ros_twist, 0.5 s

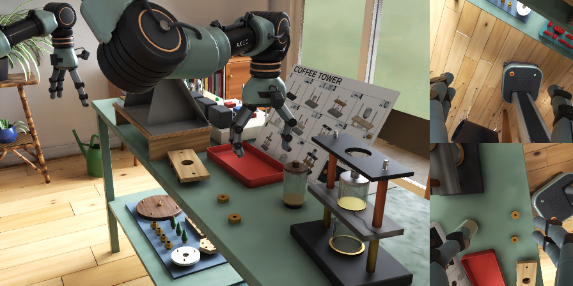R 409 -428 197, 0 0 -100, -82 57 0, 87, tips 0 -53 146, 12 52 147, -12 52 147. L 390 239 193, 0 0 -100, 0 -100 0, 126, tips 0 75 145, 12 -74 147, -12 -74 147. Base. Camera -308 -890 525, 72 59 -36, 63 -77 0

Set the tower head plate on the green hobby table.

right_twist: {linear: {x: 0.016, y: -0.136, z: 0.120}, angular: {x: 0.00, y: 0.00, z: 0.02}}
right_gripper: {position: 0.106}
right_thumb: {thumb_x: 0.000, thumb_y: -0.023, thumb_z: -0.001}
right_index: {index_x: 0.000, index_y: 0.023, index_z: -0.001}
right_middle: {middle_x: 0.000, middle_y: 0.022, middle_z: -0.001}
left_twist: {linear: {x: 0.000, y: -0.001, z: 0.000}, angular: {x: 0.00, y: 0.00, z: 0.00}}
left_gripper: {position: 0.126}
left_thumb: {thumb_x: 0.000, thumb_y: 0.000, thumb_z: 0.000}
left_index: {index_x: 0.000, index_y: 0.000, index_z: 0.000}
left_middle: {middle_x: 0.000, middle_y: 0.000, middle_z: 0.000}
cmd_vel: {linear: {x: 0.000, y: 0.000}, angular: {z: 0.000}}
